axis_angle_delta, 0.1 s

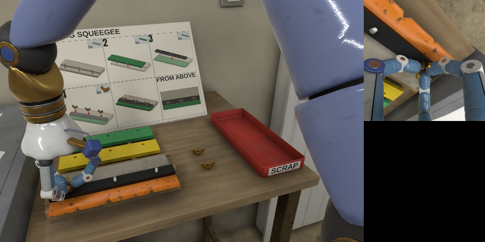R 481 136 54, 1 0 -100, 7 100 0, 8, tips 0 -15 131, 9 7 130, -9 6 130. Base. Camera 57 170 381, 74 -49 -46, -57 -82 -2

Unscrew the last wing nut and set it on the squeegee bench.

position: -0.1 0.0 -0.2; rotation: -0.01 0.02 1.00 29.5; gripper: 0.0; thumb: 0.0 0.6 -0.3; index: -0.3 -0.8 -0.4; middle: 0.5 -0.3 -0.4
base: 0.0 0.0 0.0
